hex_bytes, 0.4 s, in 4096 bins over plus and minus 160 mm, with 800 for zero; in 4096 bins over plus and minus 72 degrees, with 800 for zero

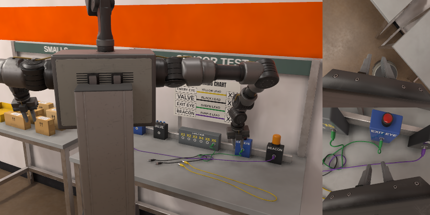R 414 652 1449, 16 94 31, 99 -13 -10, 28. L -666 499 1424, 2 94 34, 99 -6 11, 28. Base. Camera 760, 0 29 96, 100 -1 0

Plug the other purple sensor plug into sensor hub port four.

9772667D78307EE656BFB800800800800800800BF3800800800
